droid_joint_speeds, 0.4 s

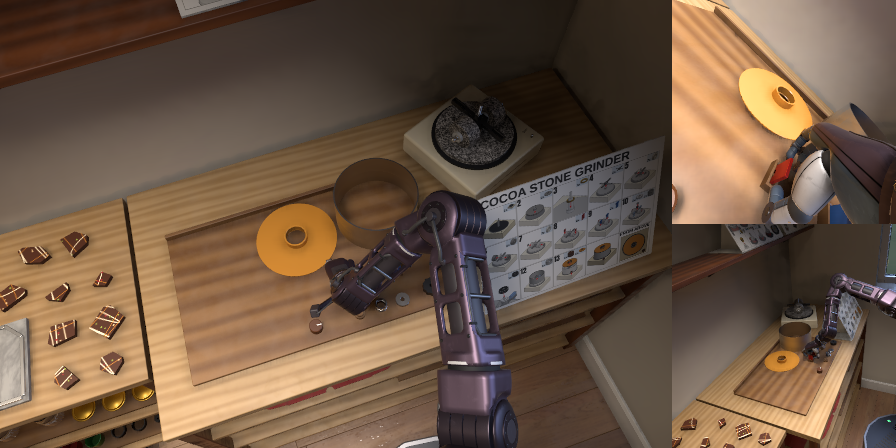R joints -33 109 -12 119 37 -58 128, 358 -457 34, 0 -1 -100, 49 -87 0, 22, tips 14 15 90, 14 63 91, 5 37 62, -9 34 55, -18 33 50. Torso joints 631. Base. Camera 193 -39 1156, 16 -45 -88, -98 -20 -7

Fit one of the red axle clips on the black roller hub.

[0.00, 0.00, 0.00, 0.00, 0.00, 0.00, 0.00, 0.80, 0.000, 0.010, 0.000, 0.000, -0.013, 0.000, 0.000, 0.000, 0.000, 0.000, 0.000, 0.000, 0.000, 0.000, 0.000, 0.000, 0.000, 0.000, 0.000]
